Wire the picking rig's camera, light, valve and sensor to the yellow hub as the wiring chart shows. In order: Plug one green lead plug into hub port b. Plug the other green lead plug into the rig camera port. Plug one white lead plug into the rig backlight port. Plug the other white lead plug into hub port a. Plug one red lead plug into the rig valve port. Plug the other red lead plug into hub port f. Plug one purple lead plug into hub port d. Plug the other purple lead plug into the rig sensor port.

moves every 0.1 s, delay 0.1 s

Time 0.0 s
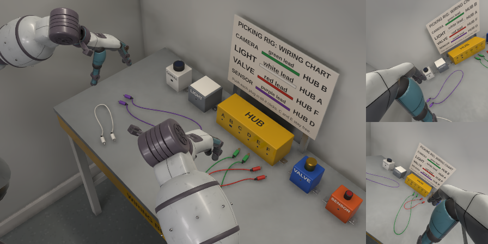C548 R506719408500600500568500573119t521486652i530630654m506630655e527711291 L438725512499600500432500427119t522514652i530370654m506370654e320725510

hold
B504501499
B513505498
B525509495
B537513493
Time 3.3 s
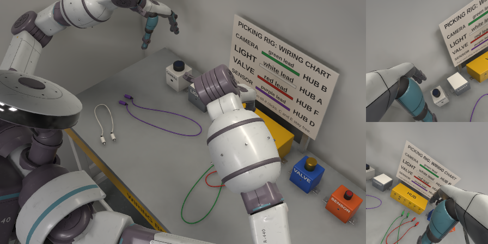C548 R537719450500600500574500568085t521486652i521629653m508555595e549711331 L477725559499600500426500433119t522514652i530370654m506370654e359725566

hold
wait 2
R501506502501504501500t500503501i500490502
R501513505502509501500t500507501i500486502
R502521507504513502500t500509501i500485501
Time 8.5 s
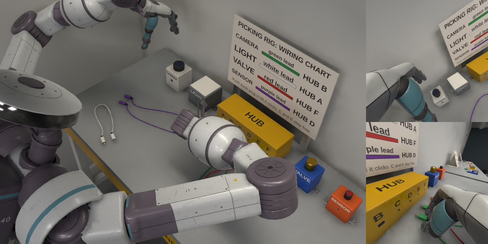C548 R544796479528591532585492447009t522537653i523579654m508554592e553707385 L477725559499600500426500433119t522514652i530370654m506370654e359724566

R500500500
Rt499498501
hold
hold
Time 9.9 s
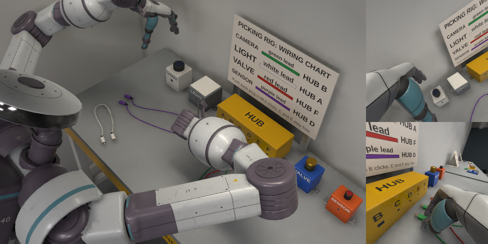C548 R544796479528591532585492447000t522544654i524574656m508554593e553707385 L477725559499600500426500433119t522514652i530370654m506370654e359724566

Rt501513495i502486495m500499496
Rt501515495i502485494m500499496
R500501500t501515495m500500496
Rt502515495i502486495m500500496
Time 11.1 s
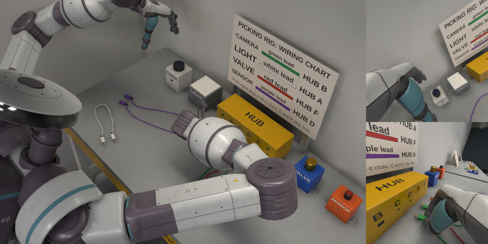C548 R544796479528591532585492447000t521545653i524572655m509554580e553707385 L477725559499600500426500433119t522514652i530370654m506370654e359724566

R500489500500500501500m500501499
R501477500501501503500
R502467500504503510500
R502466498506506519500
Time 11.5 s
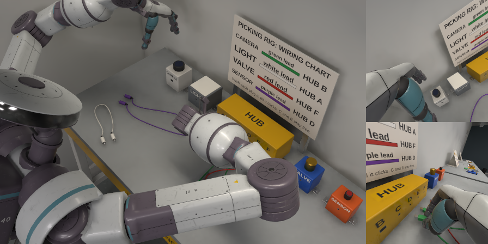C548 R544790480525591533584496446000t521545653i524572655m509556579e553705383 L477725559499600500426500433119t522514652i530370654m506370654e359724566

R503465497509508524500
R502466497511508526500e500497457
R499467496512508527500t504514496e499500457
R495469494513509526500e498503458
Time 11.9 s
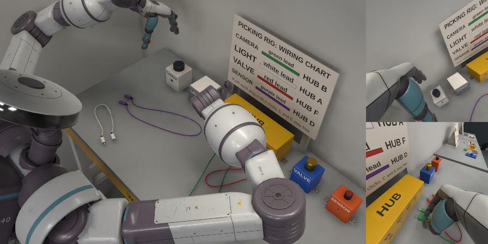C548 R544775479498590544573531439000t520545653i524572655m509556579e554702367 L477725559499600500426500433119t522514652i530370654m506370654e359724566

R488476491515509525500e497509456
R481486488517509525500
R476502490518508524500
R475515494519508523500
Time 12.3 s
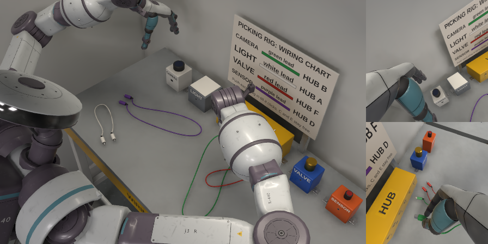C548 R536766476475573564546567442000t521545653i524572655m509556579e553706348 L477725559499600500426500433119t522514652i530370654m506370654e359725566

R478524501520509523500
R481527508521509522500e492530468
R484527512520508519500e493528475
R488525513520507516500e494524479
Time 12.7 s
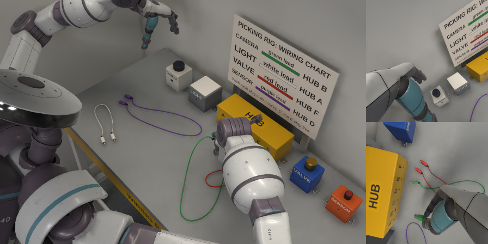C548 R527774478467546582518589458000t521545653i524572655m509556579e550719333 L477725559499600500426500433119t522514652i530370654m506370654e359724566

R491524511517506513500e495523484
R494518511515505511500
R495514508512504508500
R496512505509504506500
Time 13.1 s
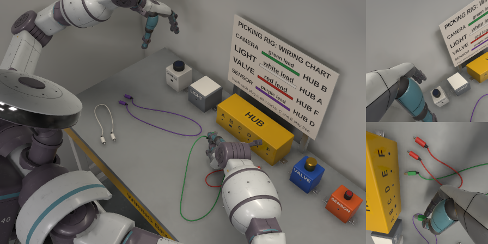C548 R523782484469515594495598482000t521545653i524572655m509556579e548728327 L477725559499600500426500433119t522514652i530370654m506370654e359724566

R498506503
R499503501502501501500
hold
hold
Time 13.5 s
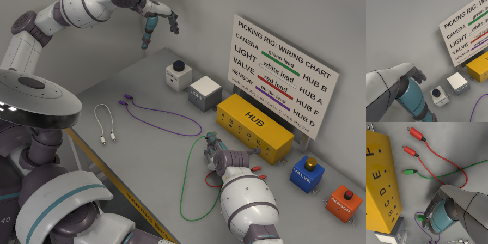C548 R522784486471508595491599489000t521545653i524572655m509556579e548731326 L477725559499600500426500433119t522514652i530370654m506370654e359724566

hold
Rt504515495
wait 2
R507500506500499500500
R515501513
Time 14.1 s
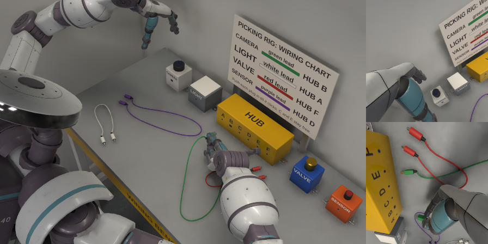C548 R522784486471508595491599489000t521545653i524572655m509556579e548732326 L477725559499600500426500433119t522514652i530370654m506370654e359724566

R521504518500498500500
R524508520
R521511518500499500500
R517512514e504504515
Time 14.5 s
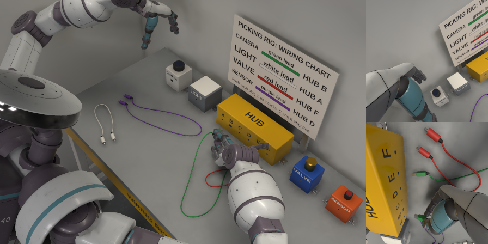C548 R530785493469508595491599489000t521545653i524572655m509556579e550734332 L477725559499600500426500433119t522514652i530370654m506370654e359724566

R512507510
R509503508
R505502504
hold
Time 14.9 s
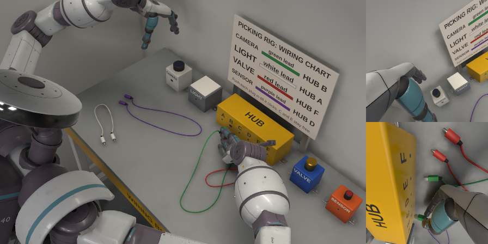C548 R536789497468508594491599489000t521545653i524572655m509556579e551735338 L477725559499600500426500433119t522514652i530370654m506370654e359724566

hold
hold
hold
R500500501500500499500
R501499501
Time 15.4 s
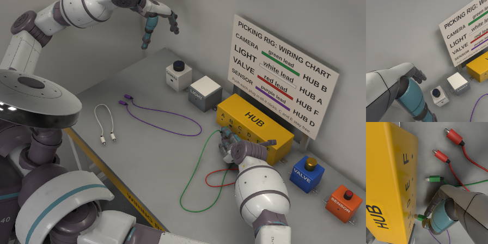C548 R536789498468508594491599489000t521545653i524572655m509556579e551736338 L477725559499600500426500433119t522514652i530370654m506370654e359724566

R501499501501500499500
R502500501
R502500502
R502500502
